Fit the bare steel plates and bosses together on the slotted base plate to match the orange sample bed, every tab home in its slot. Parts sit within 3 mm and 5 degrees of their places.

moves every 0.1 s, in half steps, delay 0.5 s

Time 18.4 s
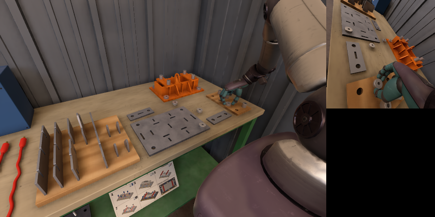C535 R588608419500600500404500527026t515526625i524568626m506567626r490540566l479539559e575500361

R499498497r500500497
R499486497m500493497r500500497l501501498e503490495
R498472496r500500497l500500498e501478491
R490458490
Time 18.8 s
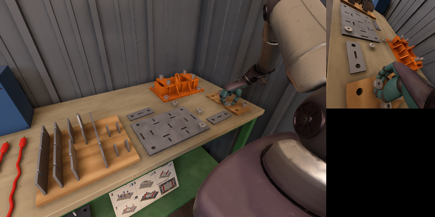C535 R588608420500600500404500527024t515526624i524565626m506565625r490540566l479539559e576500361

R478452483t502514496r500501497l500500498
R461458471503500499500
R450464459r500501497l500501498
R431474444504500498500
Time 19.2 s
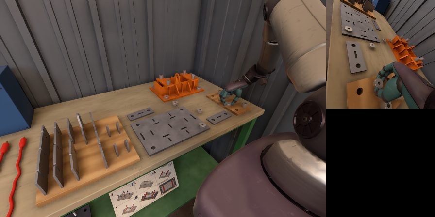C535 R588608420500600500404500527022t515528624i524565626m506565625r490540562l479540556e576500361

R416482433505500499500
R402490425505500499500i498492498m500494498r500501499l500501499
R400494421505500499500e461438459
R398500420505500499500e466444459
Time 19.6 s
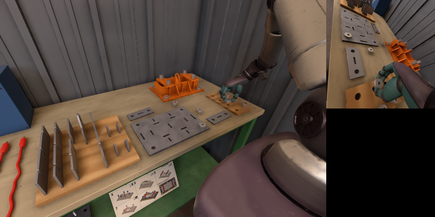C535 R585601417500600501404500527022t515528624i524565626m506565625r490541559l479540553e573493359

R396502419505498499500r499502499e468450459
R396504419505498499500
R398502420505500499500
R399502419505500499500
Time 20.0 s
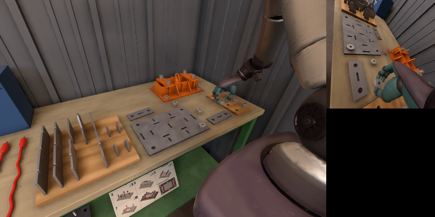C535 R571598407501600504404500527021t515528624i524565626m506565625r490541557l478541552e565480353

R399504419505500499500
R396504419505500499500
R396504419505500499500
R398504420505500499500
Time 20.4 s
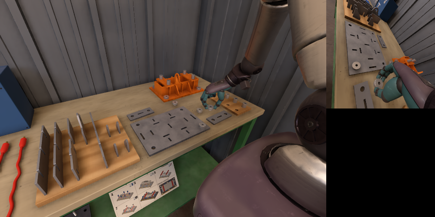C535 R553598393502600507404500527021t516528624i524565626m506565625r490543556l478542551e559471345

R399504419505500499500
R399504419507498500500
R399504419
R401506420505500499500
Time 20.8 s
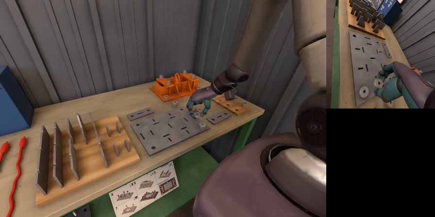C535 R534599379504599511404501527021t516528624i524565626m506565625r490543556l478542551e554465339

R402506422505500499500
R409508426507500500500
R420510435
R440510452504502500500
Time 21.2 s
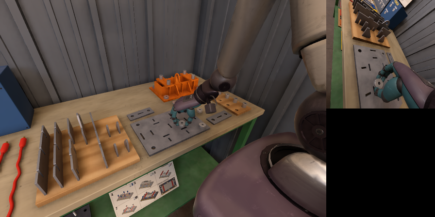C535 R516600366505599514404500527021t516528624i524565626m506565625r490543556l478542551e546463335

R459510467503502499500
R479506484
hold
R501500498
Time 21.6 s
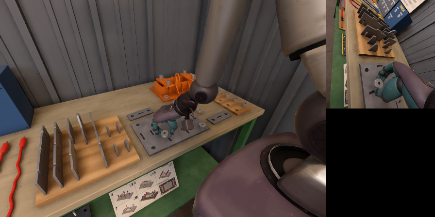C535 R498601352505598518403501526021t516528624i524565626m506565625r490543556l478542551e530463330

hold
hold
hold
hold
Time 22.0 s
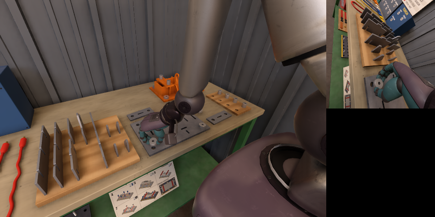C535 R489603345506598520404500527021t516528624i524565626m506565625r490543556l478542551e519464325

R504498500
R506498501
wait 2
Rt500513496
hold
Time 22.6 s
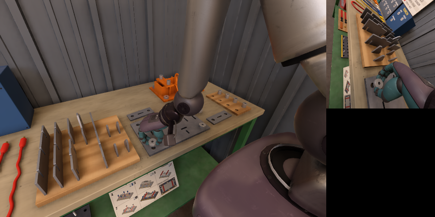C535 R489603345506598520404500527021t516528624i524565626m506565625r490543556l478542551e519465325

hold
R504502498
R504506498
R505510496
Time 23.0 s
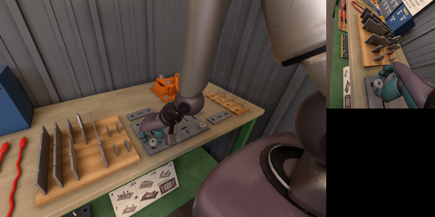C535 R489603345506598520404500527021t516528624i524565626m506565625r490543556l478542551e519465325

R504510498
R503510499
R503510499
R503510499
